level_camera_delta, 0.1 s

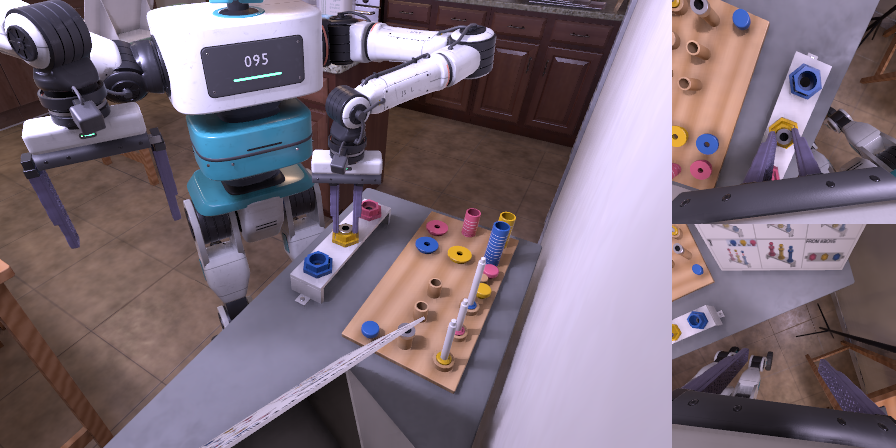R -308 379 478, 0 100 0, -89 0 -46, 128. L 20 547 681, 0 100 0, -100 0 3, 29. Base. Camera 626, 0 62 78, 100 0 0

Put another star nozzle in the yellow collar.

L500500500500500500515 B500500500
